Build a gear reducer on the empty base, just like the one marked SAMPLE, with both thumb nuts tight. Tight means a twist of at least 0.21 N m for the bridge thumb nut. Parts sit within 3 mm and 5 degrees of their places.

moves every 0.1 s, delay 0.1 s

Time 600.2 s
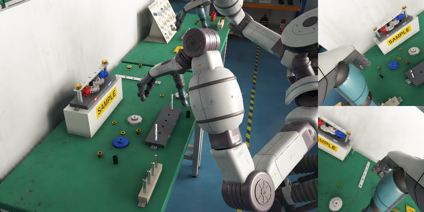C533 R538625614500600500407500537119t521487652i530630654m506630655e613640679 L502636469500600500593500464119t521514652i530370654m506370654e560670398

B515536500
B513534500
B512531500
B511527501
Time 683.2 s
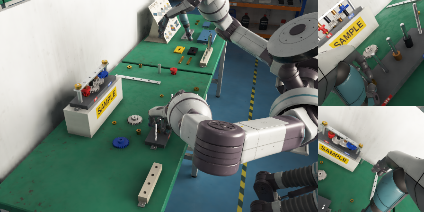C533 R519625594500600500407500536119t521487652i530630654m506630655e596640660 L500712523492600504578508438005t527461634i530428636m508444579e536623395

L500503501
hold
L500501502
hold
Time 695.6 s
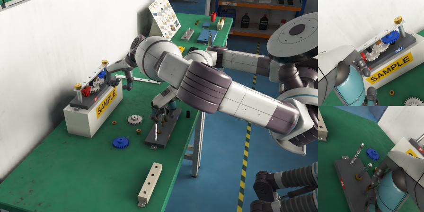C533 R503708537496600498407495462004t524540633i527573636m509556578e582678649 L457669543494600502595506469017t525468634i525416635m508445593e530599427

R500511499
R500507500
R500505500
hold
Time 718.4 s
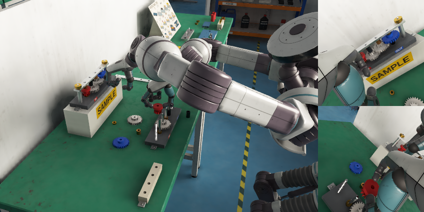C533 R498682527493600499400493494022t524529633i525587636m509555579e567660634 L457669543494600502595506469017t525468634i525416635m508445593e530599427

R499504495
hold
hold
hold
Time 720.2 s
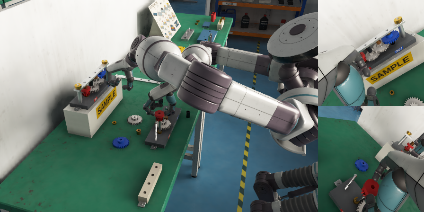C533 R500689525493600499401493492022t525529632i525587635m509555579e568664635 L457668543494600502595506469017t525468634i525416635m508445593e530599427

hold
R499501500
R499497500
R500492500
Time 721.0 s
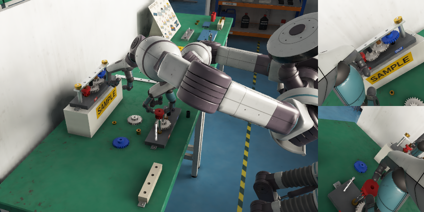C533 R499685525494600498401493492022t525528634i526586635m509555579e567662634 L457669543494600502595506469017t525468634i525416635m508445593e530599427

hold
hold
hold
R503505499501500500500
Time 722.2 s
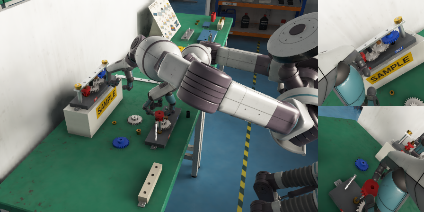C533 R500689525495600499400495492022t525528634i526586635m509555579e567664634 L457669543494600502595506469017t525468634i525416635m508445593e530599427

R500506500
R500506500
hold
hold
R499501500
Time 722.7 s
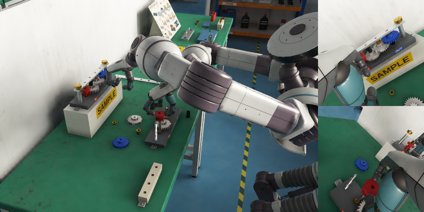C533 R500689525495600498400495492022t525528633i526586635m509555579e568664634 L457668543494600502595506469017t525468634i525416635m508445593e530599427

R499497500
R500493500
R500488500
R496486501
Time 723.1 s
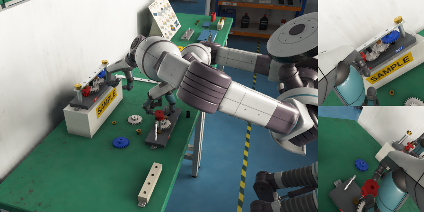C533 R499688525495600498400495492022t525528634i526586635m509555579e567664634 L456669543494600502595506469017t525468634i525416635m508445593e530599427

R493488502
R494493502
hold
Rt500509497
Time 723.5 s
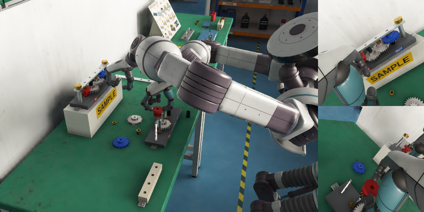C533 R498684526495600498400495492022t525528634i526586635m509555579e567661633 L457669543494600502595506469017t525468634i525416635m508445593e530599427

R500500500
hold
R501503499
R504508499
R506511499501499499500
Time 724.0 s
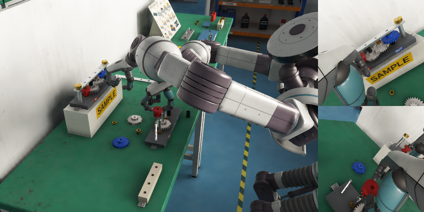C533 R498684525495600498400495492022t525528634i526586635m509555579e567662633 L457669543494600502595506469017t525468634i525416635m508446593e530599427

R504510499e501501501
R501508499
R500506500
R500506500
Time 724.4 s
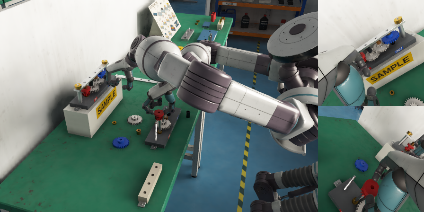C533 R499688525496600499400496491022t525528634i526586635m509555579e567663634 L457668543494600502595506469017t525468634i525416635m508445593e530599427

R500505500
R500505500
R500506500
hold
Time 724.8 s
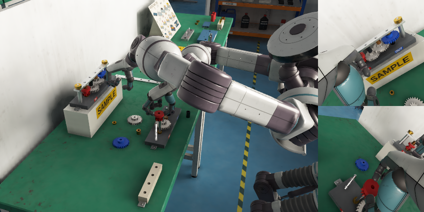C533 R499689525496600499400496491022t525528633i526586635m509555579e567664634 L457668543494600502595506469017t525468634i525416635m508445593e530599427

hold
hold
R500501500
R500497500
R499492500
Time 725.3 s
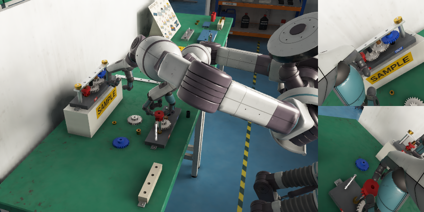C533 R499689525496600499400496491022t525528633i526586635m509555579e567664634 L457669543494600502595506469017t525468634i525416635m508445593e530599427

R499488500
R497487501499500501500
R495489502499501502500
R495493502499501501500
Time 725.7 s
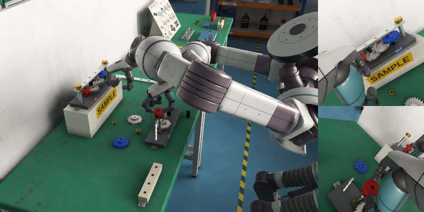C533 R498685525495600499400495491022t525528634i525586635m509555579e567662633 L457668543494600502595506469017t525468634i525416635m508445593e530599427

hold
hold
hold
R505505499
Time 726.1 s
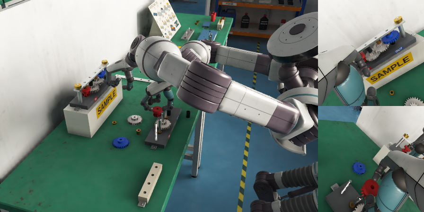C533 R497684526495600498400495492022t525528634i525586635m509555579e567662633 L457669543494600502595506469017t525468634i525416635m508445593e530599427

R508509498
R507512498501499500500e501502501
R503510499
R501508499
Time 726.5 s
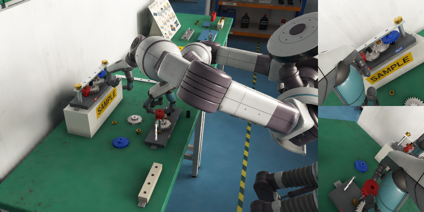C533 R500687525495600499401494492022t525528634i525586635m509555579e567663634 L457669543494600502595506469017t525468634i525416635m508445593e530599427

R500506500500500499500
R500505500
R500504500
R500504500
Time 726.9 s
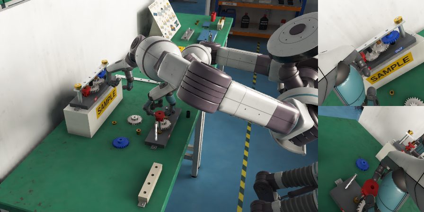C533 R500690525495600499400495491022t525528634i525586635m509555579e567664634 L457669543494600502595506469017t525468634i525416635m508445593e530599427

R500503500
hold
hold
R500500500
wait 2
R500505500499501500500
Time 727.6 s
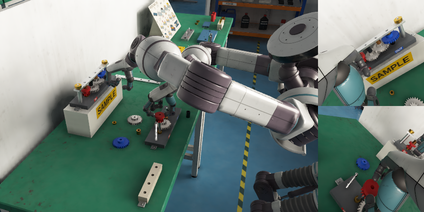C533 R500691525495600499400495491022t525528634i525586635m509555579e568665634 L457669543494600502595506469017t525468634i525416635m508445593e530599427

R499511500
R499517500
R499519500
R500520500
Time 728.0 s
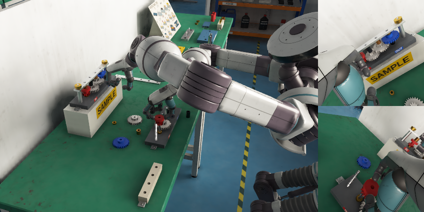C533 R500695525495600498400495492022t525528634i525586635m509555579e568667634 L457669543494600502595506469017t525468634i525416635m508445593e530599427

R500518500e502507502
R500513500
R500509500
hold
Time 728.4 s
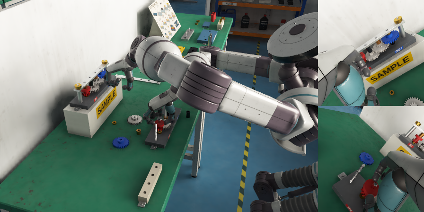C533 R500702525495600498400495492022t525528633i525586635m509555579e569671635 L457669543494600502595506469017t525468634i525416635m508445593e530599427

hold
hold
R500502500500502500500
R500504500500504500500
R500506500
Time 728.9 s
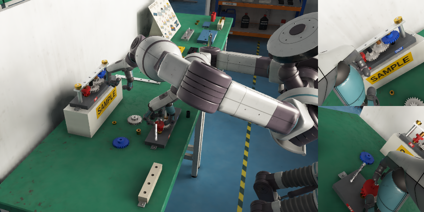C533 R500703525495600498400495493022t525528633i525586635m509555579e569672635 L457669543494600502595506469017t525468634i525416635m508445593e530599427

R500506500
R500506501
R500504501
hold
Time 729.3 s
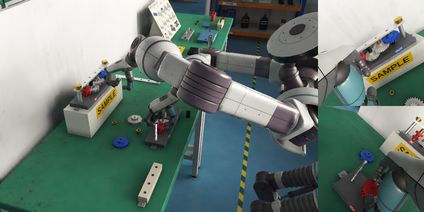C533 R500705525495600498400495496022t525528633i525586635m509555579e569673634 L457669543494600502595506469017t525468634i525416635m508445593e530599427

R500501500
hold
hold
hold
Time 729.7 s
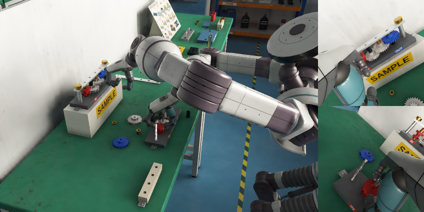C533 R500705525495600498400495496022t525528633i525586635m509555579e569673635 L457669543494600502595506469017t525468634i525416635m508446593e530599427

Rt500504499i500494499 Lt500504500i500496500
R500502500t499500500i500499500 Lt499507501i499493500
R500501500t500499500i500501500 Lt499510503i498490503
R499500500t500499500 Lt498508505i498492505
R499495500t500499500
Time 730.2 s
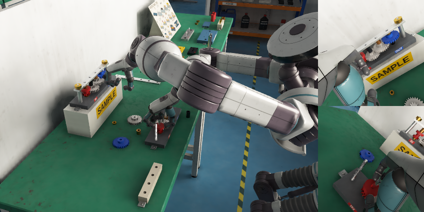C533 R500705525495600498400495496023t524528634i525588636m509555579e569674635 L457669543494600502595506469026t524474635i525410636m508445593e530599427

R500488500t500498500i500501500
R500476501t500495502i500505500m500500501
R499467504500501500500t500492506i498509504m500499507e498479500
R496464517500502500500t498495505i498507505e504476508 Lt501500500
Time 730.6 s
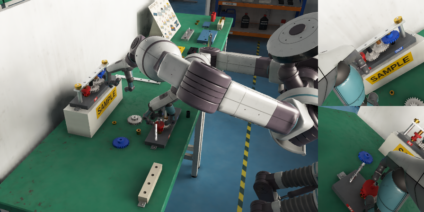C533 R500701525495600498400495496027t524525634i525590636m509555579e568671634 L457669543494600502595506469034t523479639i523405640m508445593e530599427

R493467531501504500500i499503503m500500507
R491477544500505500500t498501500m500500507
R489484550500506500500t500501500i500499500m500500507
R489492553500506500500t501501499e524497527
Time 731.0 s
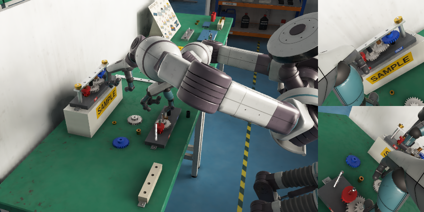C533 R497688536495600499400495500035t523520639i524596640m509555588e572664640 L457669543494600502595506469033t524479639i523405640m508445593e530599427

R488493553501507500500e524496526
R488494553501507501500e524497524
R488494553501507501500e523498522
R489495553501507501500e523498521
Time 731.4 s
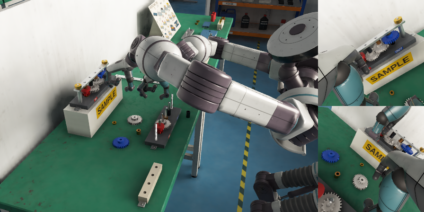C533 R492684560494600500401494511034t524521638i523596640m509554592e584662652 L457669543494600502595506469034t524479639i523405640m508445593e530599427

R488495553500507500500e522498519
R488494552500507501500e521498517
R488494553501507501500e519498515
R489494552501507501500e519498514
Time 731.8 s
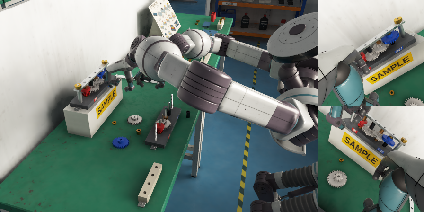C533 R488683579494600500402494519034t524521638i523596640m509554592e590662658 L457669543494600502595506469034t524479639i523405640m508445593e530599427

R489494552501506501500e517498512
R490495547500505501500e515498510
R491497540500504500500e512499508 L501502500
R493496530501503500500 L505508503e495508500
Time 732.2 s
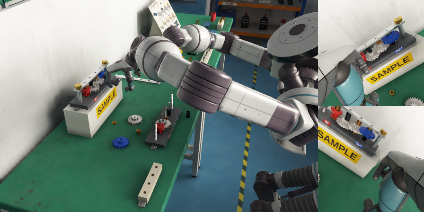C533 R483680602493600501404493528034t524521638i523596640m509554592e599661664 L457669543494600502595506469033t524479639i523405640m508445593e530599427

R495497521501502501500 L510517506e489519500
R497499514 L514528510e489518503
R497500510500501500500 L517534512499500499500e491511508
R499500505500501500500 L520540514499500499500e491509512
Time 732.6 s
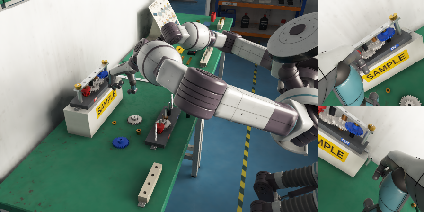C533 R481679609493600502405493530034t524521638i523596640m509554592e601661665 L460674545494600502595506469034t524479639i523405640m508445593e527604427

L519543514e486521509
L517548511e483531507
L514548509500500499500e485528507
L510544507e489520508
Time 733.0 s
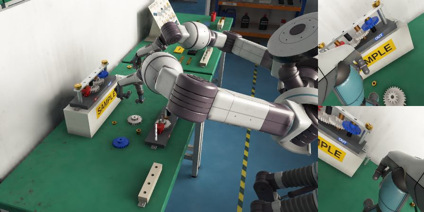C533 R481679611493600502405493531034t524521638i523596640m509554592e601661665 L468691550495600501595505469034t524479639i523405640m508445593e522611431

L507537505e491517507
L505529503e491522502
L502522501e492524498
L500515500e494520497
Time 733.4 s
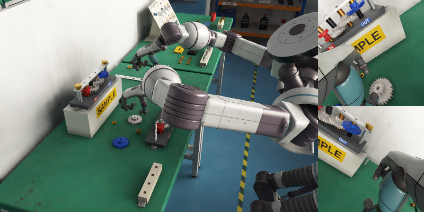C533 R481679611493600502405493531034t524521638i523596640m509554592e601661665 L471707552496600501595504469034t524479639i523405640m508445593e518620434

L499509499
L500503500
L501501500
hold
